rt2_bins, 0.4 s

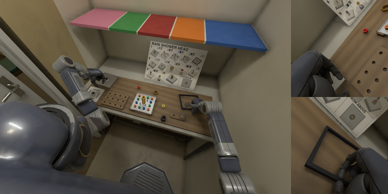R 590 -112 28, 0 0 -100, 98 22 0, 0, tips 17 36 106, 20 55 108, 6 45 62, -10 42 56, -22 42 51. L 460 501 159, 0 -1 -100, -97 26 0, 13, tips 16 -27 124, 15 -67 126, 6 -43 74, -10 -40 66, -21 -39 60. Camera 103 30 689, 56 24 -80, 39 -92 0

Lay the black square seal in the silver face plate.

0 129 128 135 128 128 128 255 129 131 127 128 125 127 128 128 128 128 129 127 128 128 128 128 128 128 128 128 128 222 128 128 128 128 128 128 128 128 128 128 128 128 128 128 128
